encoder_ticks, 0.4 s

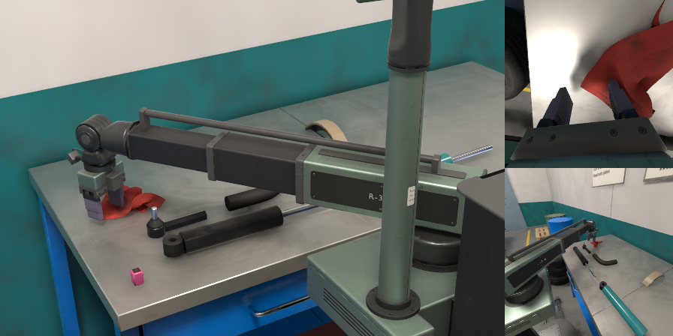R joints -37 171 171 0 -90 7, 641 448 932, 0 0 -100, 50 -87 0, 60. Torso joints 645. Base. Camera -862 843 1807, 79 -41 -46, -47 -88 -3
1625,171,171,2049,1022,2131,60,645,0,0,2048

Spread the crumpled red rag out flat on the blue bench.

1625,171,171,2049,1022,2131,60,634,0,0,2048
